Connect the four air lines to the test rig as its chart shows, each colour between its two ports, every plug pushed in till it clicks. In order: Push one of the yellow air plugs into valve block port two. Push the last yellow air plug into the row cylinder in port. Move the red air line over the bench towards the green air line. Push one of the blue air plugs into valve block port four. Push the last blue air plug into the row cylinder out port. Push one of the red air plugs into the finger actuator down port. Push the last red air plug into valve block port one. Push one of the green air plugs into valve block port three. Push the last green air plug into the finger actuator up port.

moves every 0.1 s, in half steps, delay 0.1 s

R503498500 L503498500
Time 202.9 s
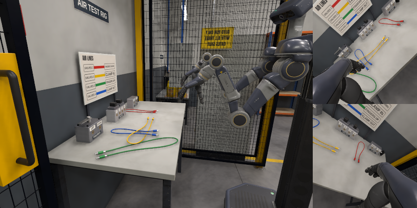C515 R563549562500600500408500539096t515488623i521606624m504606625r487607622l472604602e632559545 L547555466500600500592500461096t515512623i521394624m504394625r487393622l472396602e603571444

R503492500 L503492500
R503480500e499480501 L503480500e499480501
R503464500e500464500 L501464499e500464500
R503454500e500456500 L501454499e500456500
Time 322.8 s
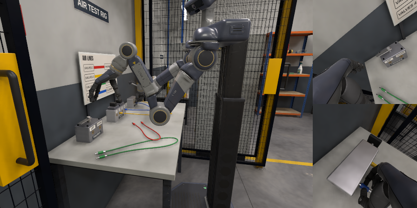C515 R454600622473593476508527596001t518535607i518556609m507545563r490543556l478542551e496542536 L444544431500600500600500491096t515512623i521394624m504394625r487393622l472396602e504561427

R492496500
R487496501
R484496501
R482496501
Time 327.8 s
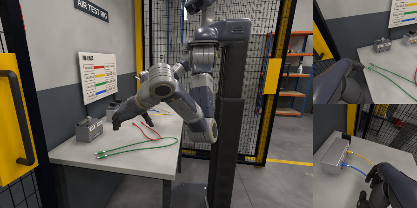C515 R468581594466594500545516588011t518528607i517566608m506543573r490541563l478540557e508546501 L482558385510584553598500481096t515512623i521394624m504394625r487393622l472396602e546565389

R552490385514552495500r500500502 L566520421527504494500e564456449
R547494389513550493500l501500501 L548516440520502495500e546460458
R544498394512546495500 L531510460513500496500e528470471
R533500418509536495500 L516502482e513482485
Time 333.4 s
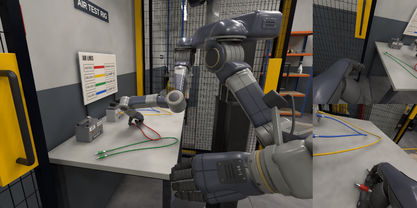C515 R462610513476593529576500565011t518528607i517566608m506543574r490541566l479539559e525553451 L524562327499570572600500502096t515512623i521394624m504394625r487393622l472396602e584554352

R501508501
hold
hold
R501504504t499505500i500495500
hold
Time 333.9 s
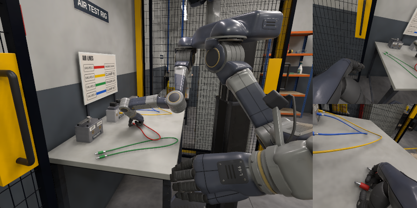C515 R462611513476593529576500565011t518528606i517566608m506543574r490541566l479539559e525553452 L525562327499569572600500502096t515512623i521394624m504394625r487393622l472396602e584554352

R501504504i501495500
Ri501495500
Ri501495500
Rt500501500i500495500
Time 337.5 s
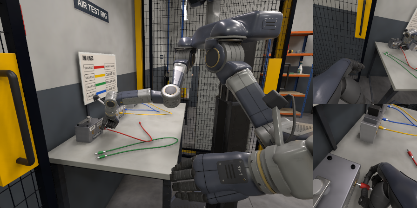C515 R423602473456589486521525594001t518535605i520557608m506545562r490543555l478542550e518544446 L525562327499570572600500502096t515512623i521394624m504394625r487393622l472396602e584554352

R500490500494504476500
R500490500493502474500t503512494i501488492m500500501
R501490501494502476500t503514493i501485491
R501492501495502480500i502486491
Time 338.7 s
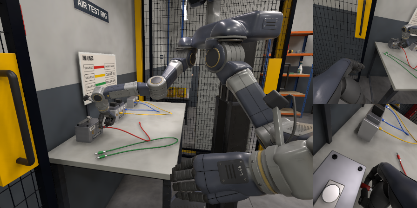C515 R422600473481597482531523592001t518535605i519557608m506545563r490543555l478542550e502534449 L525562327499569572600500502096t515512623i521394624m504394625r487393622l472396602e584554352

Rt504521487i504479484
Ri505479485
hold
R500496503
R501496501
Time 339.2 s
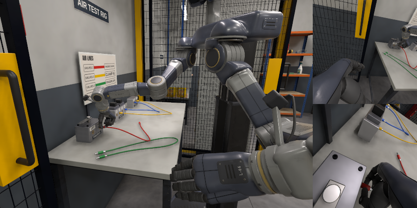C515 R422600473481597482531523592000t517536605i519557607m506545563r490543555l478542550e501534449 L525562327499569572600500502096t515512623i521394624m504394625r487393622l472396602e584554352

R504498502
R504496502
hold
R503494503
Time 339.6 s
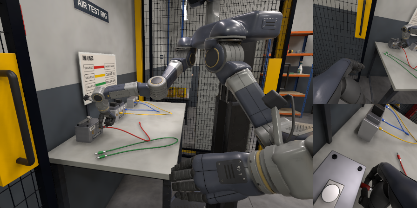C515 R423600473480596482531523592000t518536605i519557607m506545563r490543555l478542550e502534449 L524562327499570572600500502096t515512623i521394624m504394625r487393622l472396602e584554352

R500494503
R498496504
R496498504
R494498505
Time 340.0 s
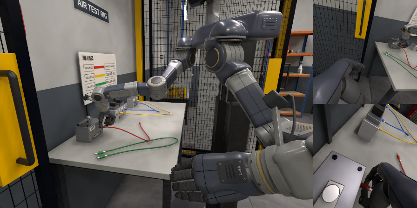C515 R423599473481597482531523592000t518536606i519557607m506545563r490543555l478542550e502534449 L525562327499569572600500502096t515512623i521394624m504394625r487393622l472396602e584554352

hold
hold
R497498503
R501498501
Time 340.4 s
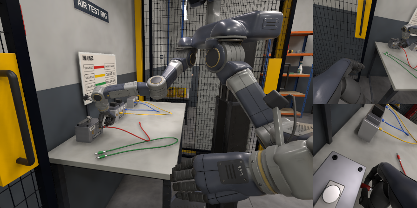C515 R422599473481597482531523592000t517536606i519557607m506545563r490543555l478542550e501534449 L525562327499569572600500502096t515512623i521394624m504394625r487393622l472396602e584554352

R504500502
R504502502
R504502502
R503502500t504517490i504483488
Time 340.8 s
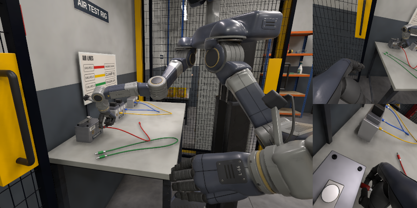C515 R423600473480596482531523592000t518536606i519556607m506545563r490543555l478542550e502534449 L524562327499570572600500502096t515512623i521394624m504394625r487393622l472396602e584554352

R500502503t503513493i503486491m500501498r500501499l500500499
R497502503t503509496i502490494
R496500504i502489493m500500499
R493498504t503513494i503487492m500499501r500500501l501500501
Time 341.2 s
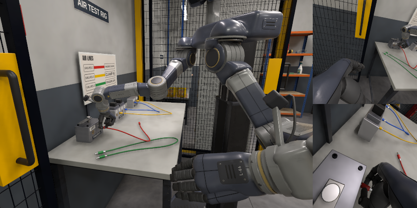C515 R422600472481596482531523592001t518535606i519557608m506546561r490544554l478542550e502534449 L525562327499569572600500502096t515512623i521394624m504394625r487393622l472396602e584554352

Rt503516492i503485490
Rt503518490i504483488
Rt504520489i505481487m500500501
Rt504521487i505480485
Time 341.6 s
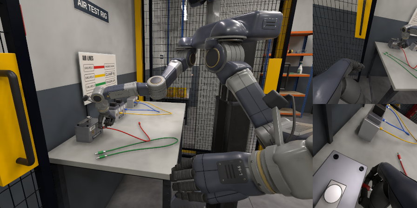C515 R422600473481596482531523592000t518536605i519557607m506545562r490544556l478542551e501534449 L524562327499570572600500502096t515512623i521394624m504394625r487393622l472396602e584554352

Rl500499500
R496498504
R490498504
R488498505
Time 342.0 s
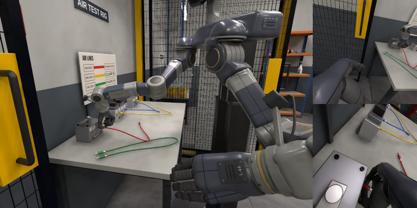C515 R421600473481597482531523592000t518536605i519557607m506545563r490544556l478542551e501534450 L525562327499569572600500502096t515512623i521394624m504394625r487393622l472396602e584554352

R486498505
R483498505
R480500505
R480498505
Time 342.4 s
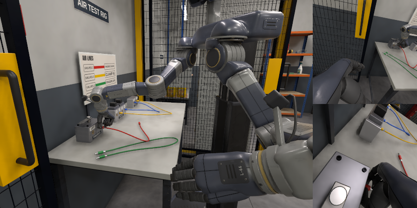C515 R420600473481597483531523592000t517536605i519557607m506545563r490544556l478542551e499534451 L525562327499569572600500502096t515512623i521394624m504394625r487393622l472396602e584554352

hold
R491496502499500501500
R500496500
R507498499
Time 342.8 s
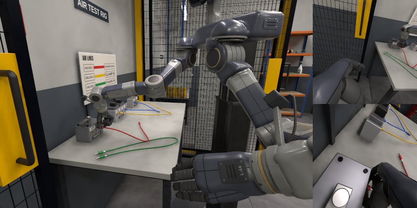C515 R420600473480596482531523592000t517537605i518557607m506545563r490544556l478542551e498533451 L525562327499569572600500502096t515512623i521394624m504394625r487393622l472396602e584554352

R513498499
R511498498
R510498499
R510498499
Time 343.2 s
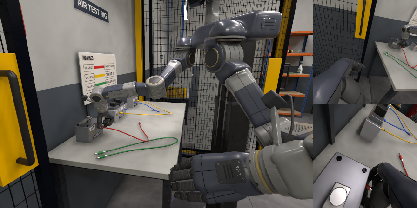C515 R420600473480596482531524592000t518536605i519557607m506545563r490544556l478542551e500534450 L524562327499570572600500502096t515512623i521394624m504394625r487393622l472396602e584554352

hold
Rt503516491i504484489
R507498499t501506498i501494497
Rt500499500i500501500
R507496499t500498500i500502500
R507490499t500497500i500502500
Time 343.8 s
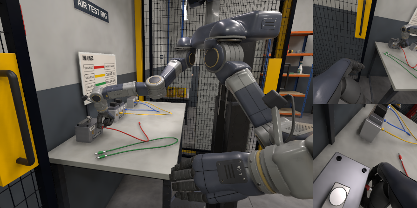C515 R420600473480596482531524592002t519535606i518558608m506545563r490544556l478542551e500534450 L524562327499570572600500502096t515512623i521394624m504394625r487393622l472396602e584554352

R511474500500502500500t500496500i500503499
R521456505501506501500t499495500i499506499m500499505r500498503l501499504e518496484
R545436516504516502500i499506499m500498507r500496505l500499503e534498475
R568426527508530503500i499504500m500498508r500498504l501498505
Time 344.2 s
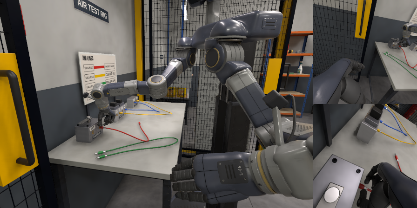C515 R423595473480596483533523592008t519530606i518562607m506545564r490543556l478541551e503533447 L525562327499569572600500502096t515512623i521394624m504394625r487393622l472396602e584554352

R581438537514542503500t499499501i500501501m500500506r500498504l500499503
R586460549515550502500m500500504r500498503
R584480553517554501500r500499503l500500502
R580494554517556501500m500500502r500500502
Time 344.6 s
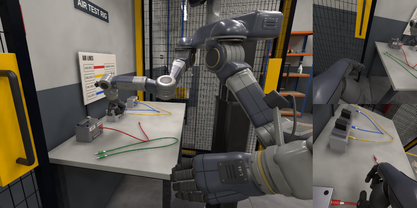C515 R439582481474597498557517580011t518528606i517566608m506543573r490539562l478539556e512533442 L525562327499569572600500502096t515512623i521394624m504394625r487393622l472396602e584554352

R578504556517554498500l501500502e513498493
R578510558519554497500r500500502l501500502e503482489
R578522561517554495500e493486495
R574536565516552494500r500501501e481492503
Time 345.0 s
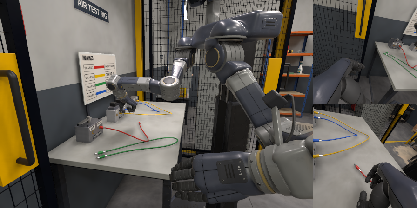C515 R456582494478595520585508552012t517528606i518566608m506543574r490539564l479539558e516533440 L524562327499570572600500502096t515512623i521394624m504394625r487393622l472396602e584554352

R565554565514546492500r500501501e474502513
R554566559510538493500
R533564545507524496500
R514550530
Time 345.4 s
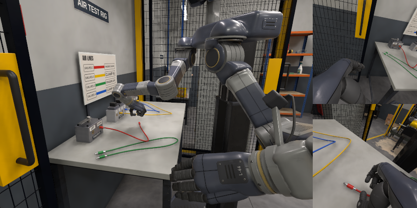C515 R471593507493593535598500520012t517528606i518566608m506543574r490540566l479539559e512534442 L524562327499569572600500502096t515512623i521394624m504394625r487393622l472396602e584554352

R505528514500502500500
hold
hold
hold
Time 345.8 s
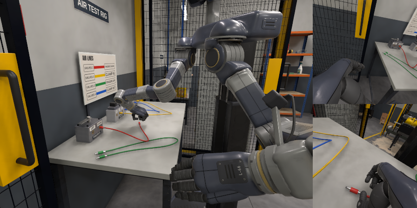C515 R473600511495593537599499516012t517528606i518566608m506543574r490540566l479539559e510537445 L525562327499569572600500502096t515512623i521394624m504394625r487393622l472396602e584554352

R494520514499498501500
R489542524499496501500
R492544527
R495534521500498500500
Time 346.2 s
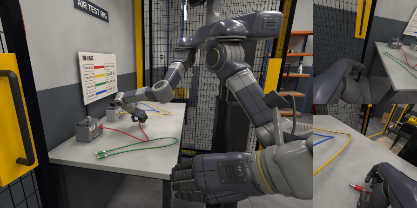C515 R471606514494593536598500518012t517528606i518566608m506543574r490540566l479539559e509539447 L524562327499570572600500502096t515512623i521394624m504394625r487393622l472396602e584554352

R498524513
R500516506
R500510503
R500508503
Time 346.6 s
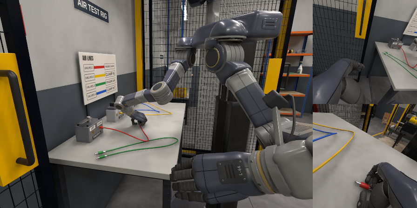C515 R470611516494593537598499518012t517528606i518566608m506543574r490540566l479539559e507542450 L525562327499569572600500502096t515512623i521394624m504394625r487393622l472396602e584554352

hold
hold
R501506504t500504500i500496500
R503506506t500505500i500495500
hold
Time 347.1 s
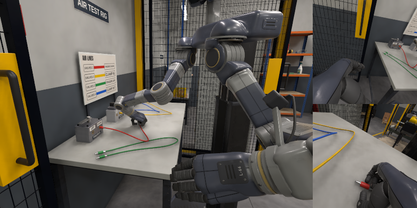C515 R470611517493593537598500518011t518529606i518565608m506543574r490540566l479539559e507542451 L525562327499569572600500502096t515512623i521394624m504394625r487393622l472396602e584554352

Ri501496501
Ri500496501
Rt499501501i500496501
Rt499502501i500495501
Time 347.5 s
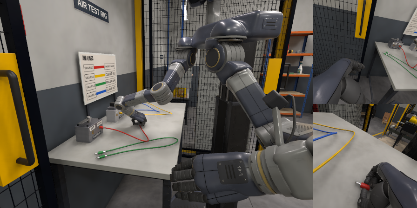C515 R470611517494593537598500518003t518533606i518560608m506543574r490540566l479539559e507542451 L525562327499569572600500502096t515512623i521394624m504394625r487393622l472396602e584554352

Rt500502499i501497498
Rt501512494i502489493m500500497r500500498l500500498
R500504503t502520488i504482487r500500497
R501492504500498500500t502521487i504481487m500500497l501500497
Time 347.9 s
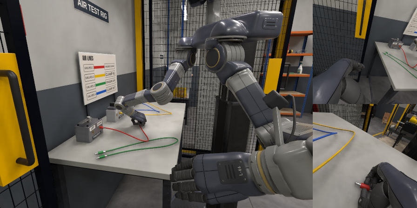C515 R470611517493593537598500518001t518534605i519557607m506543574r490540566l479539559e507542451 L525562327499569572600500502096t515512623i521394624m504394625r487393622l472396602e584554352

R498478504499494501500t503522487i505480487m500500497r500500497
R491464505500484503500t502518490i503483490m500500497r500500497l501501498
R484458509503474503500t502514493i503487493m500500497r500500497l500500498
R475462512501464504500t501509495i502490495m500500497r500500497l500500498
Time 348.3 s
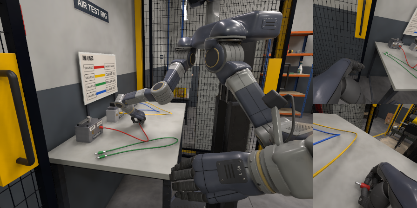C515 R469607518490593536597501524000t518536605i519557607m506543569r490540562l479540556e508541449 L524562327499570572600500502096t515512623i521394624m504394625r487393622l472396602e584554352

R473472514501458504500m500500497l500500498
R471482519501454504500m500500497r500501497l500501498e536518494
R469488520501454504500e535522500
R469492520500454506500m500501498l500501498
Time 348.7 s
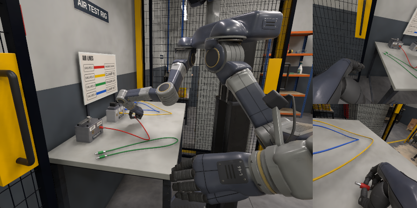C515 R462601520477592532585503552000t518535606i519557608m506543566r490540559l479540553e515543447 L524562327499569572600500502096t515512623i521394624m504394625r487393622l472396602e584554352

R469494520500454506500m500501498r500501499
R469494520500452506500t501511494i502489493l500501499
R469496520497452506500t501513493i502487492m500501499r499501499
R467500520497454506500t501516491i500485490r499501499
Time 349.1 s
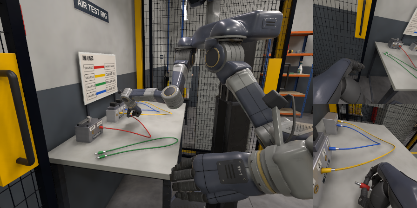C515 R455599524464591521561506579000t518535605i521557608m506544563r490541557l478541551e521546447 L524562327499569572600500502096t515512623i521394624m504394625r487393622l472396602e584554352

R462502521498456504500t502518490i498484489
R455506519498460504500t503520488i502482487r500501499
R454512518498466504500t504522486i504480485
R461514514497476503500i504480485
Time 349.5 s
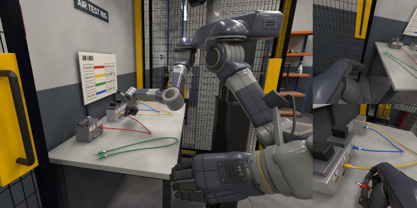C515 R445600527457590506532509594000t518536605i519557607m506545563r490542556l478542551e521549450 L525562327499569572600500502096t515512623i521394624m504394625r487393622l472396602e584554352

R470510511499488501500
R484506506
Rt502519488i504482487r500501500
Rt501515491i503485490m500500499r500501499l500500499
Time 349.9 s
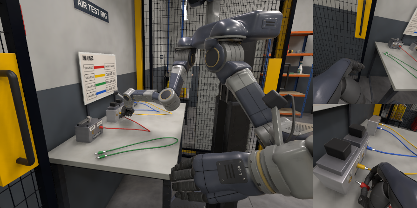C515 R438602529456590500521510597000t519536605i519557607m506545563r490543556l478542551e517551453 L524562327499570572600500502096t515512623i521394624m504394625r487393622l472396602e584554352

Rt501511494i503489493m500501498l500501499
Rt501509496i502491495m500500499l500500499
hold
hold
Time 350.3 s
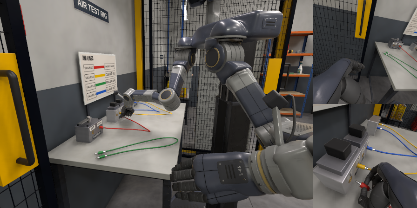C515 R439602529456590500521510597001t519536605i519557607m506546561r490543555l478542550e517551453 L525562327499569572600500502096t515512623i521394624m504394625r487393622l472396602e584554352

R501500501
hold
hold
hold
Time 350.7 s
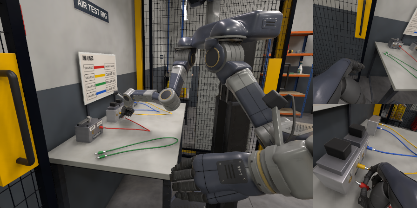C515 R439602529456590500521510597001t519535606i521557608m506545562r490543555l478542550e517551453 L524562327499570572600500502096t515512623i521394624m504394625r487393622l472396602e584554352

hold
hold
hold
hold
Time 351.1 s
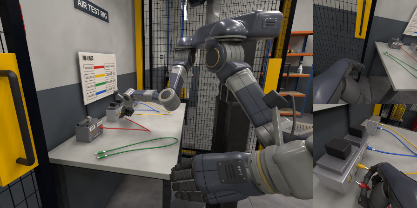C515 R438602529456590500521510597001t519535606i521557608m506545562r490543555l478542550e517551453 L524562327499569572600500502096t515512623i521394624m504394625r487393622l472396602e584554352

hold
R497500503
R491500502
R490500504
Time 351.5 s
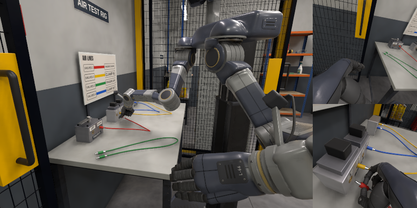C515 R438602529456590500521510597001t519535606i521557608m506545562r490543555l478542550e517551453 L525562327499569572600500502096t515512623i521394624m504394625r487393622l472396602e584554352

R490502504t501511494i500489493m500500501r500500501l501500501
R490500504499498501500t501510495i500490494
R491498505t500511495i501489494
R494498505500498497500
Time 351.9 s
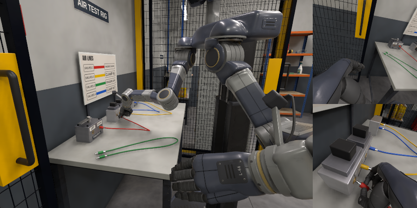C515 R436602529456590500521510597001t519535606i518557608m506545562r490543556l478542551e514550454 L524562327499569572600500502096t515512623i521394624m504394625r487393622l472396602e584554352

R494498505499498490500t500514493i502487492
R497496506495496480500t501516491i503484490
R498492504493494474500t501512494i501488493r500500499
R500492503493494471500t501513493i501486492
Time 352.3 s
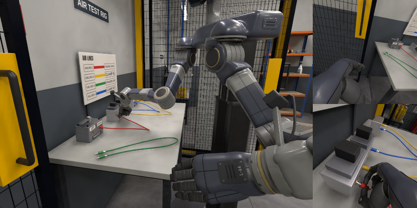C515 R435602530463593498520510597000t518536606i520557608m506545562r490543556l478542551e510548455 L525562327499569572600500502096t515512623i521394624m504394625r487393622l472396602e584554352

R501492504494494470500t502516491i503484490
R501492504493494471500t503518489i504482488
R500492503494494476500t503517490
R498496504498496486500t502515491i503485490
